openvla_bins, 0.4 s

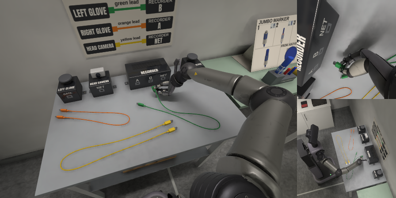R 38 -50 710, -93 9 34, 32 62 71, 5, tips 13 29 104, 20 46 105, 5 47 105, -8 36 47. Base. Head -26 50. Camera 570, 0 -65 -76

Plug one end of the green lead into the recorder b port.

127 122 140 119 107 151 0 128 128 128 128 128 128 128 128 128 128 128 128 128 128 128 128 128
